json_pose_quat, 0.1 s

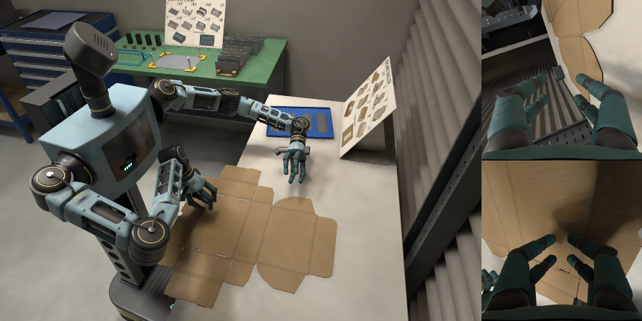R 311 60 845, 42 4 -91, -89 -14 -42, 16, tips 19 -16 131, 19 16 131, -19 16 131, -19 -16 131. L 560 255 886, 18 -96 -23, 26 27 -93, 40, tips 19 28 132, 19 -28 131, -19 -28 131, -19 28 131. Base. Camera 742 -529 1687, -33 66 -67, 92 40 -6
{"right": {"position": [0.311, 0.060, 0.845], "rotation": [0.158, -0.741, 0.636, -0.150], "gripper": 0.016, "thumb": [0.019, -0.016, 0.131], "index": [0.019, 0.016, 0.131], "middle": [-0.019, 0.016, 0.131], "ring": [-0.019, -0.016, 0.131]}, "left": {"position": [0.560, 0.255, 0.886], "rotation": [0.151, 0.048, 0.783, -0.602], "gripper": 0.040, "thumb": [0.019, 0.028, 0.132], "index": [0.019, -0.028, 0.131], "middle": [-0.019, -0.028, 0.131], "ring": [-0.019, 0.028, 0.131]}, "base": [0.000, 0.000, 0.000]}

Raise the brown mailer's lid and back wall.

{"right": {"position": [0.304, 0.067, 0.825], "rotation": [0.162, -0.728, 0.650, -0.146], "thumb": [0.019, -0.017, 0.131], "middle": [-0.019, 0.016, 0.132], "ring": [-0.019, -0.017, 0.131]}, "left": {"position": [0.560, 0.254, 0.886], "rotation": [0.151, 0.047, 0.783, -0.601]}}
